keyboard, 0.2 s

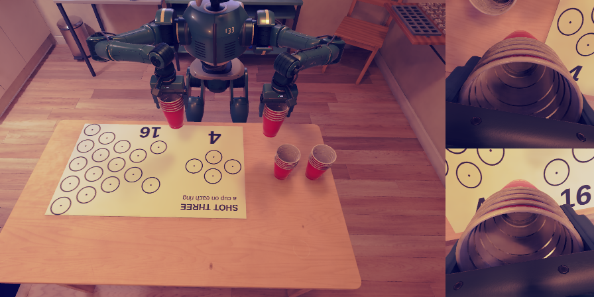R -185 677 690, 0 100 0, -100 0 0, 94. L 196 678 649, 0 100 0, -100 0 0, 91. Base. Camera 975, 1 81 58, 100 -1 0

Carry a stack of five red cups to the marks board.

R> x3 L> x2 B 2 -8 0.0
